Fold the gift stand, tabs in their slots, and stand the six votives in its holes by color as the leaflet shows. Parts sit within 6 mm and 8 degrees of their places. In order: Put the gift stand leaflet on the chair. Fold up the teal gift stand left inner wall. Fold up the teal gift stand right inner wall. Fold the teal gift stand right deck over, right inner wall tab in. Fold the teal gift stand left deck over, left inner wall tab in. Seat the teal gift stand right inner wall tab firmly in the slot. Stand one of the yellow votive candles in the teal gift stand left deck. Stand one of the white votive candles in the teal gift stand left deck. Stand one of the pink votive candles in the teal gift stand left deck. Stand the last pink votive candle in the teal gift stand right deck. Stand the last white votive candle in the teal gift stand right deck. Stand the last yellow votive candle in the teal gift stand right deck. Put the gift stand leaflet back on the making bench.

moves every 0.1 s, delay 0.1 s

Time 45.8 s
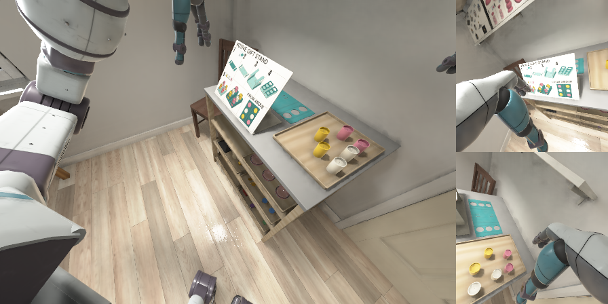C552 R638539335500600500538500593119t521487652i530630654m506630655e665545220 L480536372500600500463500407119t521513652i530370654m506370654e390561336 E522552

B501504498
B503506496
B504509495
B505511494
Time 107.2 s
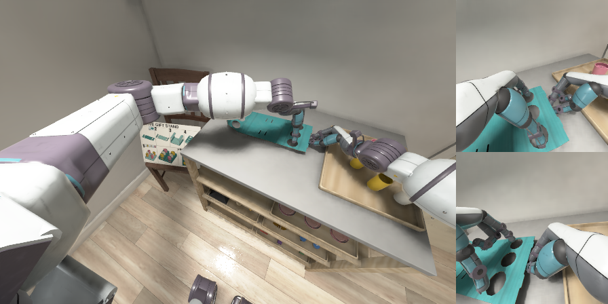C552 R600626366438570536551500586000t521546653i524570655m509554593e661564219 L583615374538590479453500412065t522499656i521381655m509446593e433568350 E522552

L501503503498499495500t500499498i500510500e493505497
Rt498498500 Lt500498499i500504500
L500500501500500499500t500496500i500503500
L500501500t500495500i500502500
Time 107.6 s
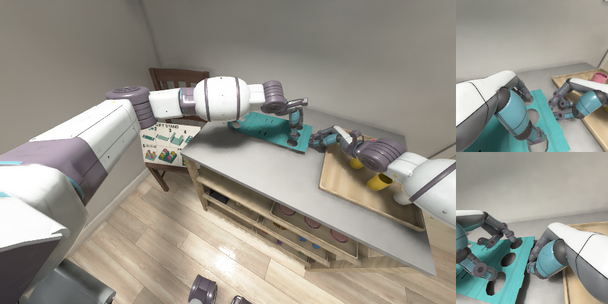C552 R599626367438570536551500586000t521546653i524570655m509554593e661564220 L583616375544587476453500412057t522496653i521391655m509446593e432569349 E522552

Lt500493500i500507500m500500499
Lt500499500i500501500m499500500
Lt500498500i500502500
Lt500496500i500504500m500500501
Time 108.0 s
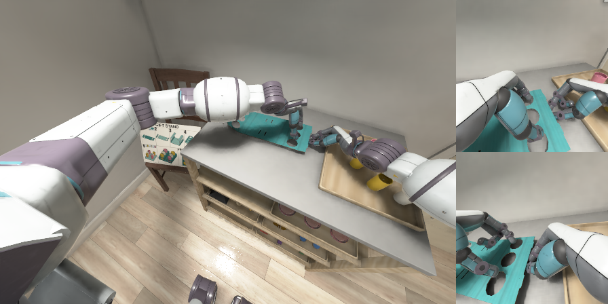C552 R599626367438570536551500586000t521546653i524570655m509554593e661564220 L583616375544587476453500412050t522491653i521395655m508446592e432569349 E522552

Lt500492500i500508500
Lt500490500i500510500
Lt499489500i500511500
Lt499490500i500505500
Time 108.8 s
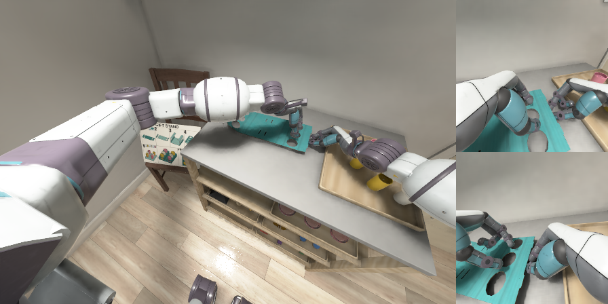C552 R599626367438570536551500586000t521546653i524570655m509554593e661564220 L583616375544587476453500412025t521474653i522411655m509446593e432569349 E522552

Lt500499500i500501500m500499500
Lt500497500i500503500m500499500
Rt498498501 L501504500t500503501i500495501m500500501
L502511499i500497500
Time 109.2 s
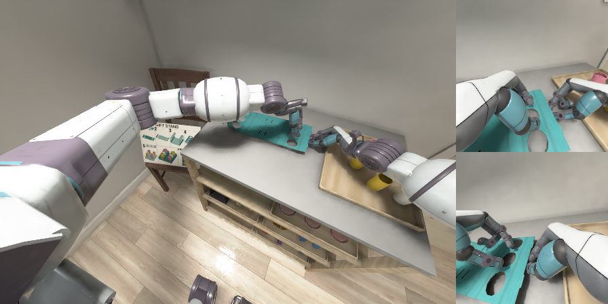C552 R599626367438570536551500586000t521545653i524570655m509554593e661564220 L583616375544587476453500412020t521470653i523415655m509445592e432569349 E522552

R500501501500499500500 L502516499
R499501502500497500500 L500517500
R498501503500496500500 L500517500
R497500503 L500516500e501505498
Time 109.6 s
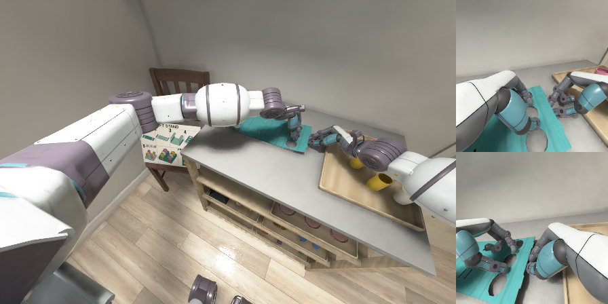C552 R599626367437570534548500588000t521545653i524571655m509554593e661562221 L584623375544587476453500412022t522471653i523412655m509446593e432573348 E522552

R495500503t499499500 L500515500
R495499503500500499500 L500516499t499501500
L500516499t498501500
Lt497502500i499501500
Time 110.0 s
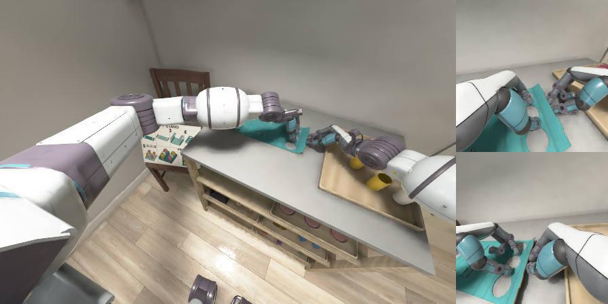C552 R598626368438571533548501588000t521546653i524572656m509554593e661562222 L584625376544586476452500412022t523471653i523412655m509446593e432574348 E522552

Ri500497499
R498500502 Lt496502500
hold
R498499503i500497499 Lt496501500
R498498504500499500500i501496499 Lt498499500i500502500
R497496504500499499500 Lt498495499i500506499m500500497
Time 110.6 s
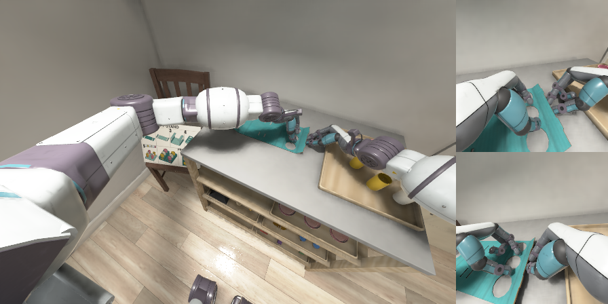C552 R598626368438571533548501588000t521545653i524571655m509554593e661562223 L584625376545586476452500412022t523472653i523412655m509446593e432574348 E522552

R495493505500499498500t500500501 Lt499491499i501509499m500501496
R492491505499499498500 Lm500500496
R491490506499499498500t501501500 Lm500500496
R490492507t501501499 Lt497503501i499493501m500500503
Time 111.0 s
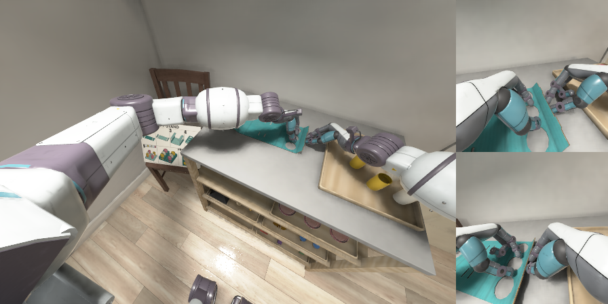C552 R597624369439573532547501588000t520545654i524571655m509554593e661561225 L583626376544586475452499412016t525469653i524420654m509446588e432574348 E522552

R489494508500500498500 Lt496504501
R489496507i501496499 Lt495505501
R491497505 Lt495505501i499494501m500499502
R498499501500499500500e501495502 Lt494506501i499493501
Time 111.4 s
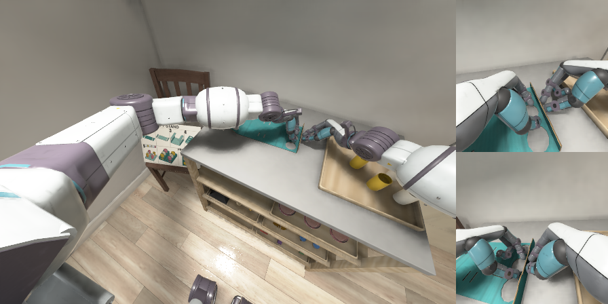C552 R594622371441575531547500588000t521546653i524570655m509554593e660562227 L583626376544586475452499412017t524469653i523417654m509446592e432574348 E522552

R506499497
R513500494 L502509499t493507501i498492501
R517502492 L503504500501499500500t493508501i498491501
R515504493 L501498502501499499500t492508501i498490501
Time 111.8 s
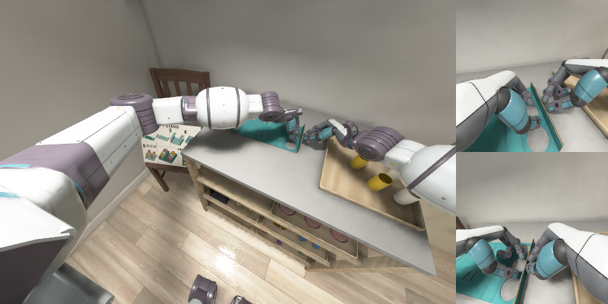C552 R597622369441575531547500588000t521546653i525568655m509554593e661559224 L583625376544586475453499412018t523469653i523416654m509445593e433574348 E522552

R510505497i499501500 L495491504500499498500t494508500
R505504499i499502500 L486489507499499496500i500501500e483494499
L480491510498500495500t502499500i501504500
L477497511497500495500t504496500i501505500
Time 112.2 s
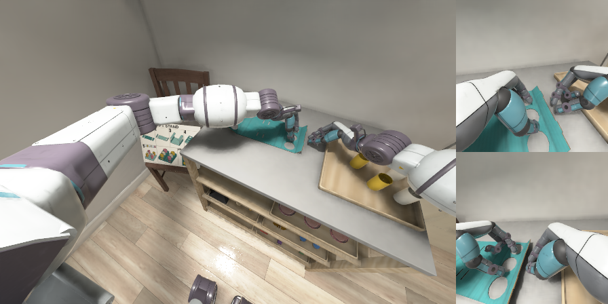C552 R600623367441575531546500589000t521546653i524569654m509554593e661558222 L580622378548584475454500411030t517477653i522408655m509445593e426572347 E522552

L477503512498500496500t504495500
L483510510498500497500
L492515505
L497516502
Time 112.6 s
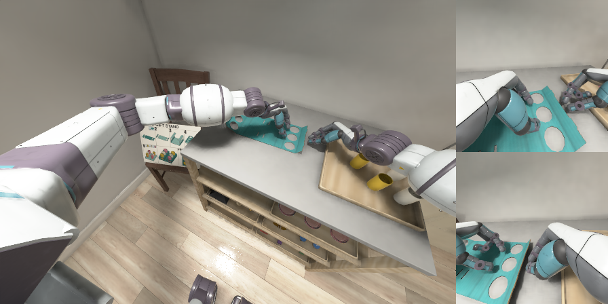C552 R600623367441575531546500589000t521546653i524570654m509554593e662558222 L572624382552581473454500411023t521472653i523412655m509445593e419574345 E522552

L499513500
L499513499
hold
L500513499500500501500t497500500i499501499
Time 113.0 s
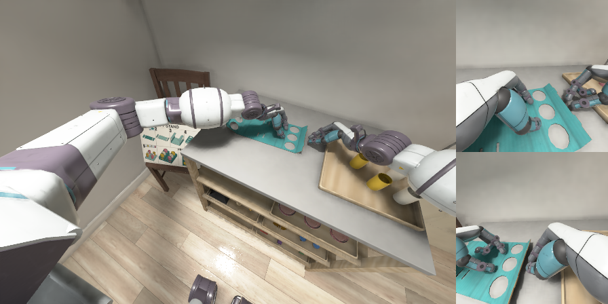C552 R600623367441575531546500589000t521546653i524570654m509554593e662558223 L572625383553580473454500411023t524471653i523412655m509445593e419575345 E522552

Lt496500500i498501499
hold
Lt494501500
hold
R501501502 Lt494501500
R501501503 Lt493501500i498502500
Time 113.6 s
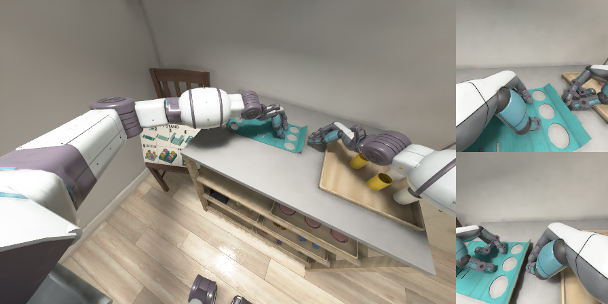C552 R600623367441575531546500589000t521546653i524570654m509554593e662558223 L571625383553580472453500412022t524471653i523411655m509445593e419575345 E522552

hold
hold
Lt493501499
R500502501 Lt492501499
R497503504500498500500
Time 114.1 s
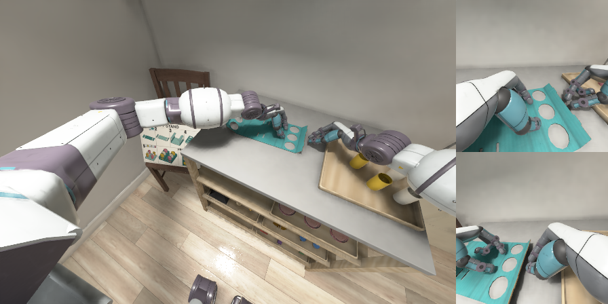C552 R600623368441575531546500589000t521546653i524570654m509554593e662558223 L572625383553580472453500412023t523471653i522412655m509445593e419575345 E522552

R493504506499496500500
R490503508499497499500 L500513500t491501500
R489500507498499497500
R489493506i500501500
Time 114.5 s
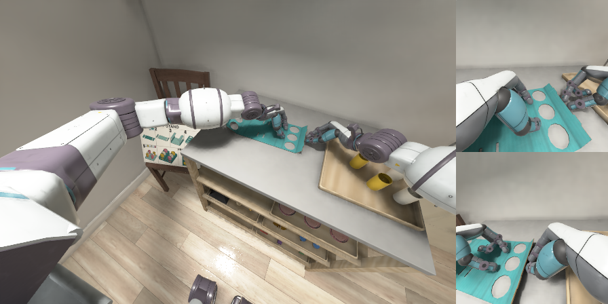C552 R597624369441575528543500590000t521546653i524570654m509554593e661558226 L572625383553580473454501411023t523472653i522412655m509445593e419575345 E522552

R488485506i500501501 Lt490501500
R486481507
R482479509e498493511 L500513499
R478480511e497494515 Lt489501499i499502499
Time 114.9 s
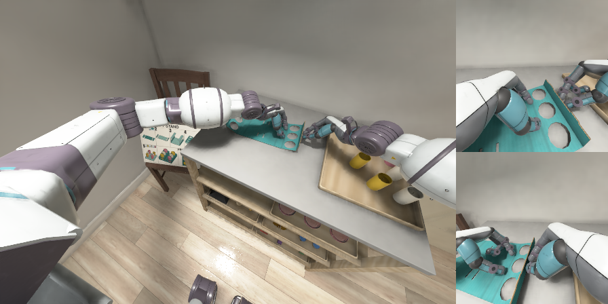C552 R592617371442577527543500590000t521546653i524570655m509554593e660556231 L571625383553580472454500411023t523472653i522412655m509445593e419575345 E522552

R476484513e495497517 Le501502500
R478491513e494500517
R483494511
R498501503 Lt489501500
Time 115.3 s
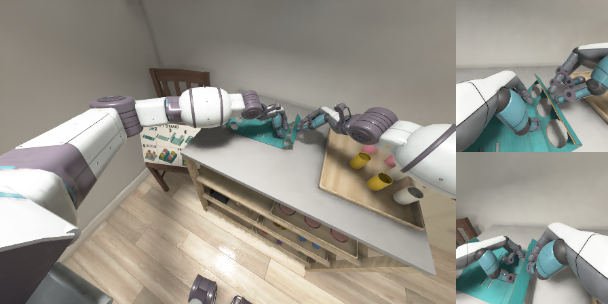C552 R583611375442577527543500590000t521546653i524570655m509554593e659555236 L572625383552580472454499411022t523471653i522413654m509445593e419574345 E522552

R514506495i500501500 Lt488501500
R524511491 Li499500501
R526514490 L500511500i498500501
R523512491 L499501498502498502500t487503499
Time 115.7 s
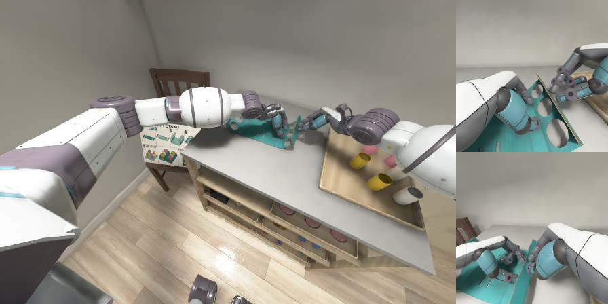C552 R588612373442577527543500590000t521546653i524570655m509554593e660555232 L572625383552580472454499411020t522470653i522413655m509445593e419574345 E522552

R519509493 L495490497503496505500t487504499i498499500
R515511494501500502500 L484481505506497510500t490509499i499495499
R512515495502500503500 L472476514508500514500t502510500i499492499
R505515498 L465480516509501516500t509509501i499490500e488467507
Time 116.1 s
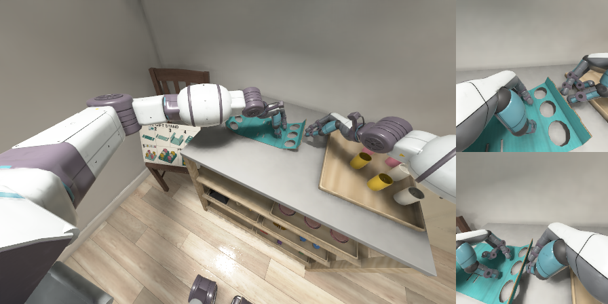C552 R596617369441576528543500590000t521546653i524571655m509554593e661556225 L566620383545587479457500410028t510476652i522410655m509445593e417568346 E522552

R499511501e499502503 L463488515508501517500t510508501i500489500e489470505
R497507501e499500503 L471496512508500518500t506509500i500489500e498477505
L482500509507500517500t503509500i500490500
L493501503505500511500i500494500
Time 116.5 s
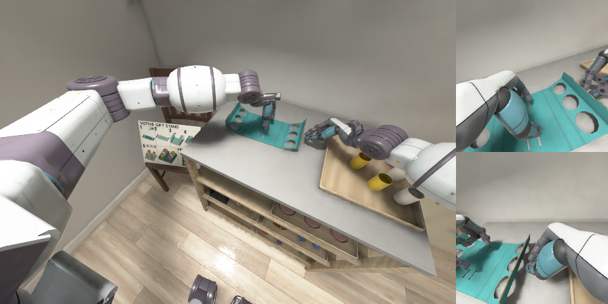C552 R596621369440575529543500590000t521546653i524571655m509554593e661557226 L552616390522597490457500410047t521488653i521396655m509445593e415558348 E522552

hold
R499500500
L499501500
hold
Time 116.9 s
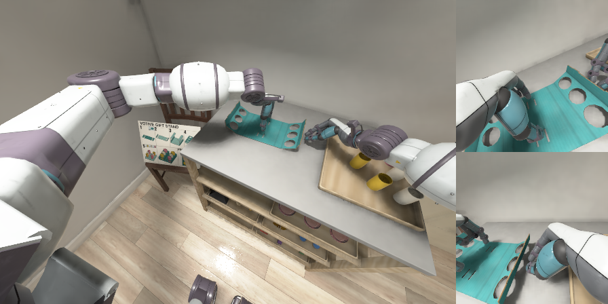C552 R596621369440575529543500590000t521546653i524571655m509554593e661557226 L550616390516598493457500410053t522492653i521392655m509445593e416557349 E522552

hold
hold
R500500499
hold
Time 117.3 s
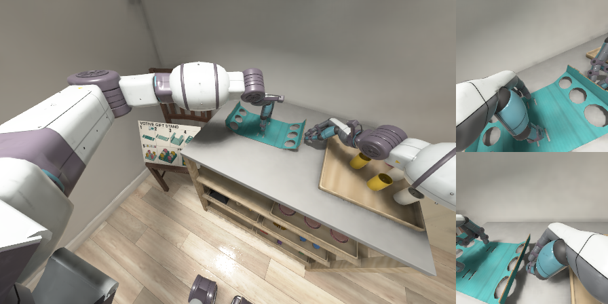C552 R596621369440575529543500590000t521546653i524571655m509554593e661557226 L550616390516598493457500410053t522492653i521392655m509445593e416557349 E522552

hold
R500501500
hold
R500503500t500503500i500496500 L499505501
R499506499t500504500i500495500 L497512502
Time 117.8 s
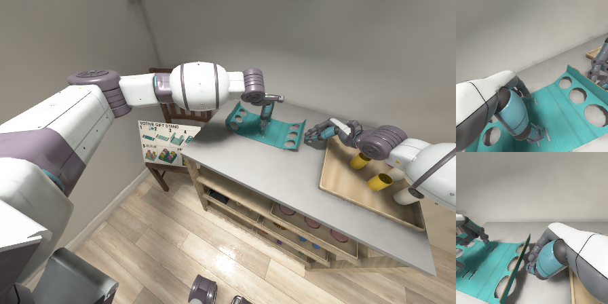C552 R596621369440575529543500590000t521546653i524570655m509554593e661557226 L550617391516598493457500410053t522492653i521392655m509445593e416558349 E522552

R497509500t500504500i501494500 L497518502
R495510502t500504500 L498518501
R493509503t500506498i501492497m500500499 L500516500
R493508503t502516494i503482493m500500496 L501513500
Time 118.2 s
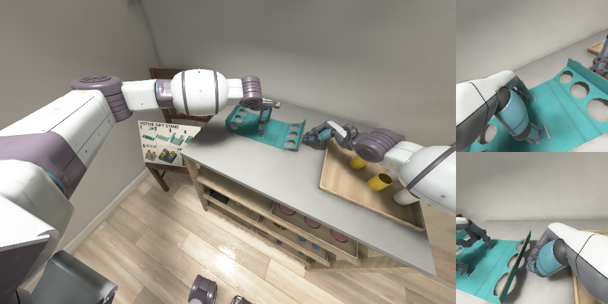C552 R594625370440575528543500590000t521549653i525566655m509554593e660560227 L549624391516598493457500410053t522492653i521392655m509445593e416561347 E522552

R493505504t503526489i505473488 L501510501e501502500
R493502505t503528488i505471487m500500496 L500510501
R491499507m500500496
R490494508m500500496 L500510500
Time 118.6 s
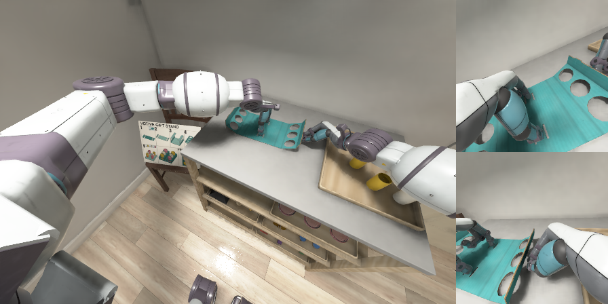C552 R590626372440575529543500590000t521551653i526563655m509554587e659562231 L550625392515598492457500410054t522493653i521392655m509445593e416561348 E522552

R489489507i505472486m500500496
R488486507m500500496 Lt500498500
R486487508m500500496 Lt499498500
R485490508i505472487m500500496
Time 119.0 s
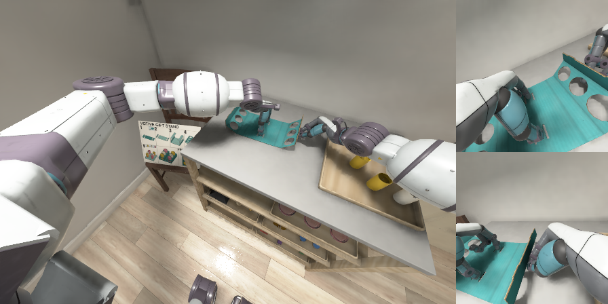C552 R586621374440575529543500590000t520550653i525563655m509555583e658562233 L550625392515598492457500410054t522493653i521392655m509445593e416561348 E522552

R484495508m500501497 Lt499497500
R484500508e495501512
R484504508t504526489i504474488m500501499
R485507508t503521492i503480491m500500501
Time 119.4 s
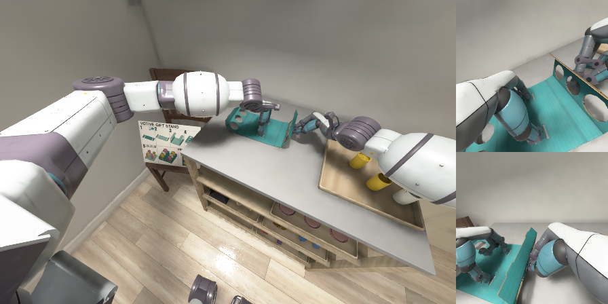C552 R579619377440575529543500590000t521551653i526563655m509556579e656563239 L550625392516598492457500410055t521493653i521392654m509445593e416561348 E522552

R486509507i503479491
R488505507t504529488i504472487 Li500501500
R490499507 Lt499496500
R490495507t504525490i504474488m500500499 Lt499496501
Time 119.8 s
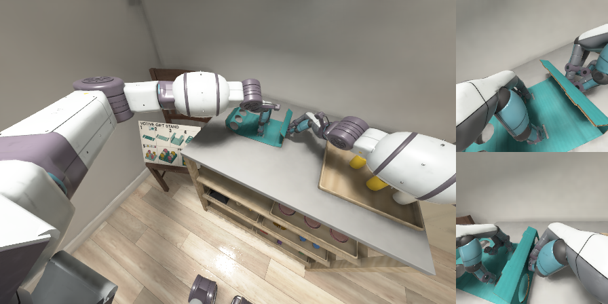C552 R574620379440575529543500590000t520552653i526564655m509555580e654565242 L550625392516598492457500410055t521494653i521392654m509445593e416561348 E522552

R489492507t503514495i502486494m500500501
R489492507m500500502
R491496506t505528488i505471486 Lt500495501
R494503505m500500499
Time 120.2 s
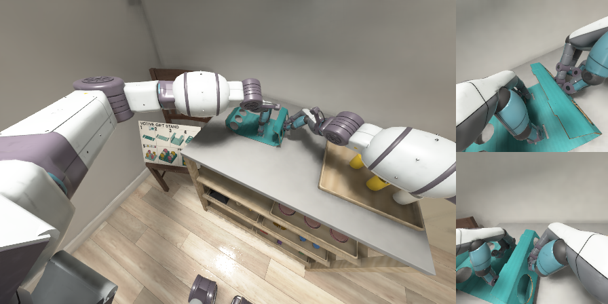C552 R569617382440575529543500590000t520552653i526564655m509555582e652565246 L550625392515598492457499410054t521493654i521392654m509445593e417561348 E522552

R497507503
Rm500500498 Lt500499500i501502501
Lt500496500i501506501m500500499
Lt500491500i501511500m500501496
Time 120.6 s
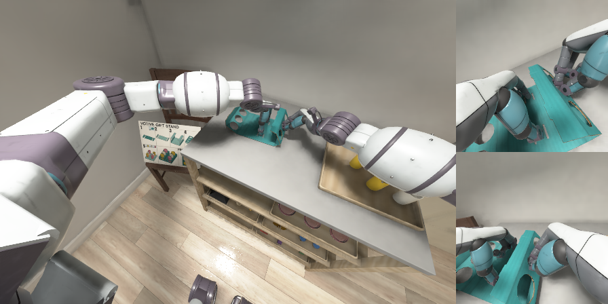C552 R569618382440575529543500590000t519552652i525564655m509555580e652566246 L550625392515599492457499410054t522493654i521392655m509445593e417561348 E522552

Rm500501499 L500511500t500485500i501516500
R498505503 Lt500482499i501517499m500500496
R496508505 Lt501485500i501509500m500500496
R495511505 Lt500491500i501500500m500500496
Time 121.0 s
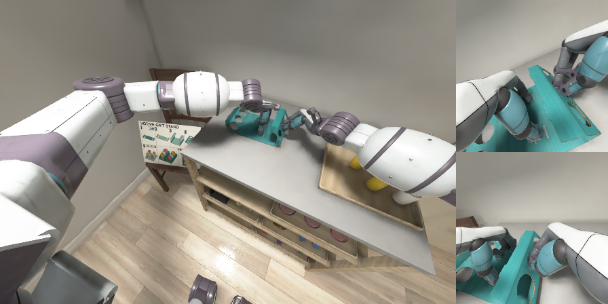C552 R568619383440575529543500590000t519552652i525564655m509556579e651567247 L550625392515599492457500410043t522489654i522405655m509446587e417561349 E522552

R496512504 Lt500496500i500494500m500500496
R494511505t505524489i505474488m500499501 Lt500498500i499492500m500500496
R490508506t504512495i503486494m500499506 Lt500499500i499491501m500499497
R488504507t503498499i500501499m500497510 Lt500501500i499491501m500499500
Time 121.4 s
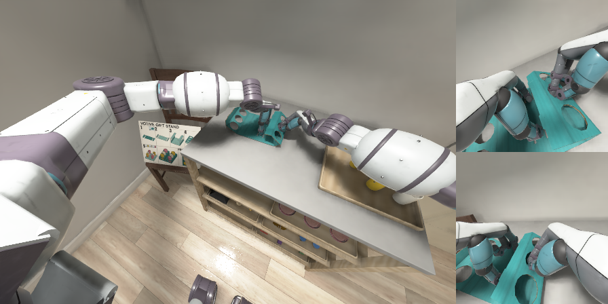C552 R565622384440575528543500590000t519552652i525565655m509555581e649569249 L550625392515599492457499410044t521489653i522403654m509446582e416561349 E522552

R489501507t502493501i499506500m500500509 Li499491500m500500503
R489500506t502492501i498507500m500500508 Lt500501500m500500504
R488500506t502491502i498509501e496499509 Li500493500m500501504
R489502506t503489503i498510501 Lt500502500m500500504
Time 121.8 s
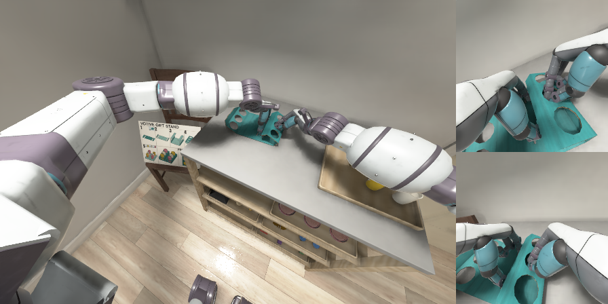C552 R563621386440575529543499590000t519553651i525565654m509554591e648570251 L549625392516598492457500410046t521489653i521400654m509445585e416561349 E522552

Rt504487503i498510501 Li501493500m500500503
Rt504487503i498510501 Lm500500502
R498505502t505486504i498510503 Lm500500502
Rt503496502i499505502
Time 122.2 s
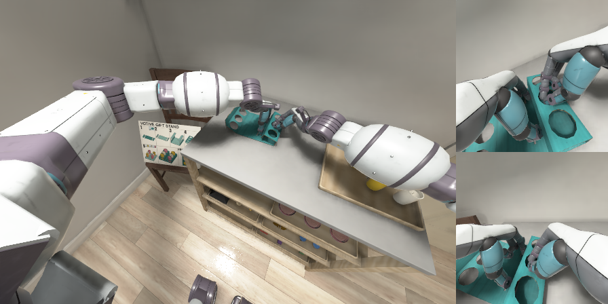C552 R561620386440575529543499590000t520551651i525566653m509554593e648569252 L549625392516598492457500410048t521489653i521397654m509446589e416561348 E522552

Rt503504499i501497499m500500497
R497505502t503510496i502490496m500499496 Lt501502500m500500501
R496506503t503507498i501493498m500500496
R495507504t503505499i501494498m500500496
R494507505i501495498m500500496
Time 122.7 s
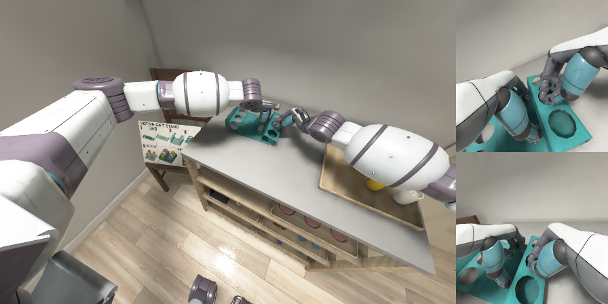C552 R561620387440575529543499590000t520552651i525566653m509554589e647569253 L549625392515599492457500410048t521490653i521397654m509446591e416561349 E522552

R495507504t502503499i500497499m500500496
Rt502500500i500499500m500500496
Rt502499500i499500500m500500496
Rt502498501i500501500m500501497
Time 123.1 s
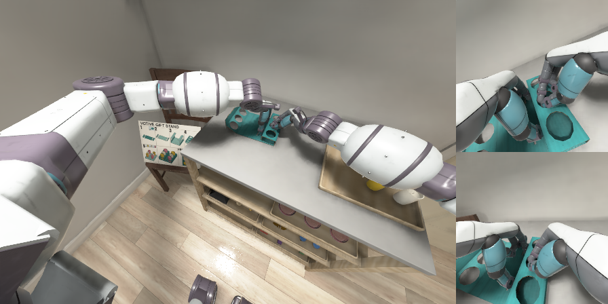C552 R559621387440575529543500590000t519552651i525566654m509554584e646570254 L550625392515599492457500410049t521490653i522396654m509446591e417561348 E522552

Rt502497501i499502500m500501500
Ri499503501m500500503
Rt502496501m500500504 L501509500
R499504502t502497501m500500504 L501505500
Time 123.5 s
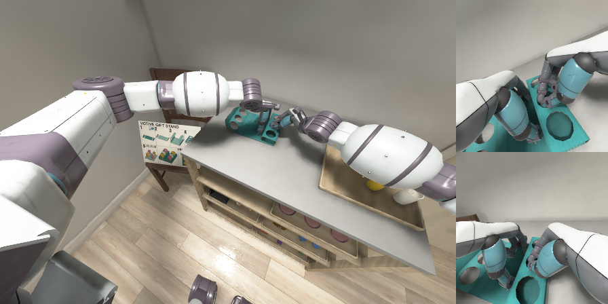C552 R559621387440575529543500590000t519552651i525566654m509555583e646570254 L549625392515599492457500410049t521490653i522396654m509446591e416561348 E522552

R499505502 L501501500
R500506501t502496501 L501496500
R500505501i500504501m500500502 L502494499m500500501
R500506500i499505501 L503495499
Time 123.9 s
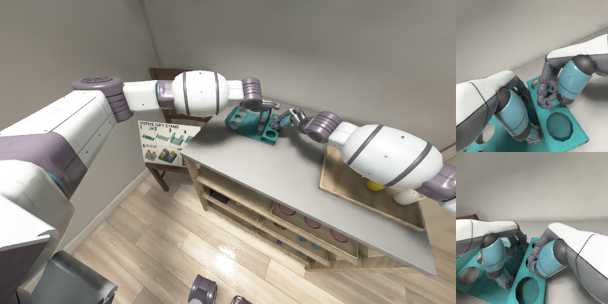C552 R559622387440575528543500590000t520551652i525566653m509555587e646570253 L550624391516599493457500410051t520491653i521393654m509446591e416561348 E522552

Rm500499502
Ri499504501 L503500500
R499507501t502499501i500502501
Ri500501500m500500498 L503500499
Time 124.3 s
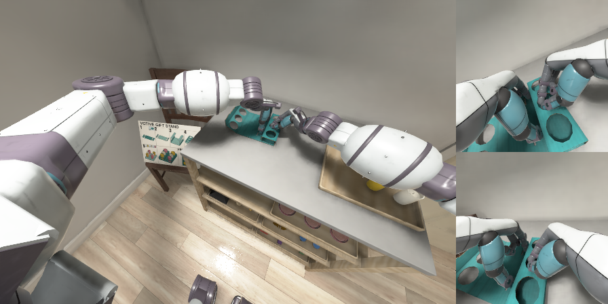C552 R559622387440575529543500590000t520551651i525566653m509554589e646570253 L550623391516599493457500410052t520491653i521393654m509446592e416561348 E522552

R498507500m500500497
Rt501499500i499503500m500500497
Rt501498501i499503501
Rt501497501m500501500
Rt502499500i500501500
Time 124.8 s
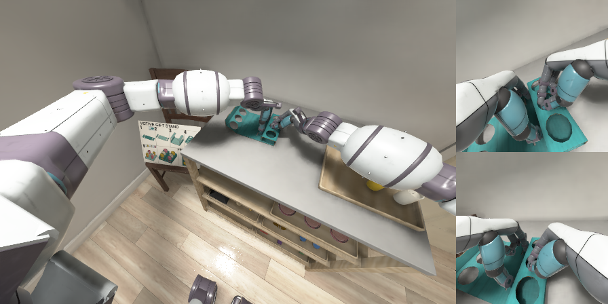C552 R559622387440575529543500590000t520551652i525566653m509554586e646570253 L550623391516599493457500410052t519491653i521393654m509446592e417561348 E522552

R499508501t502498501i500502501
R499509500i499503501
R500510500i499503501
R500511500t501497501m500500501 L501500500
R500511500 L498500501
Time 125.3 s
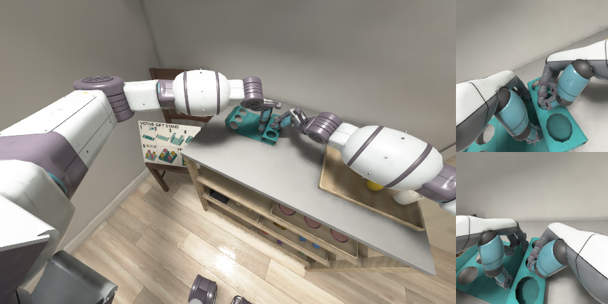C552 R560622387440575529543499590000t520551652i525566654m509555586e646570253 L550623391516599493457500410052t520491653i521393654m509446592e417561348 E522552

R500512501t501497501i499504501m500499502 L496500502
R500512501t501496501m500499502 L496501503
Rm500500502 Lt500501500m500500501
Rm500500502 Li500499500
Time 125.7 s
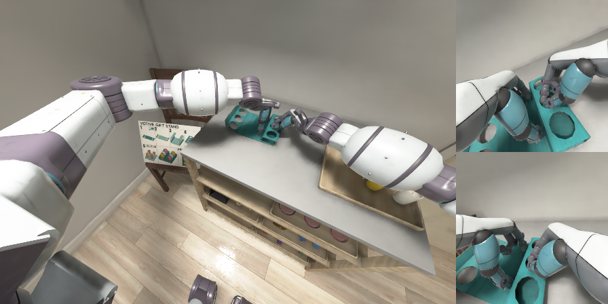C552 R560622387440574529543499590000t521550652i525565653m509554588e647570253 L549623392516598493457501410052t522491653i522392654m509446592e415561348 E522552

hold
Rm500500502
L500501502
hold
L500502503
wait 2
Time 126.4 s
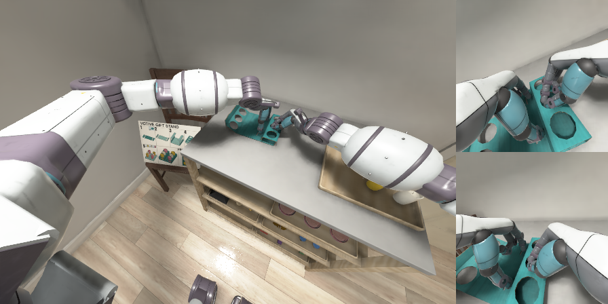C552 R560622387440574529543499590000t521550652i525565653m509554591e647570253 L549623392516598493457501410053t521492653i522392654m509446593e415561348 E522552

hold
R498510501 L502504502
R497509502 L504507501
R496508502 L504506500
R495506502 L503503500
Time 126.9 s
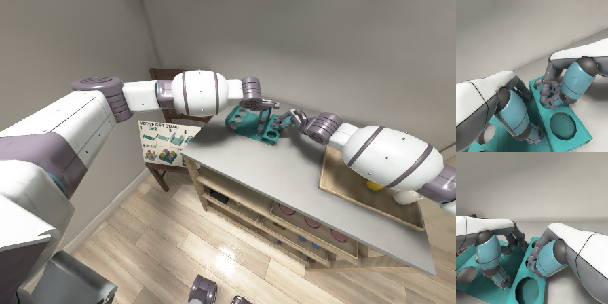C552 R560622387440575529543499590000t521550652i525565653m509554591e646570253 L550624392516598493457500410053t521492653i522392654m509446593e416561348 E522552

L503502500e503497502
R496506502 L504502499
R497507501 L505502499t503500500
L505502498
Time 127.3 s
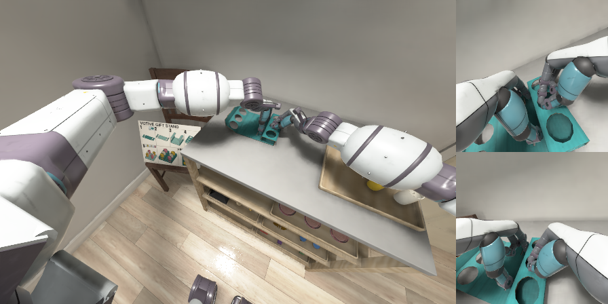C552 R560622387440575529543499590000t520550652i525565653m509554591e646570253 L550624392516599493457500410053t519493653i521392654m509446593e417560348 E522552

L505502498t505499501
R497508501 L506502498
Lt506499501
Lt507499501
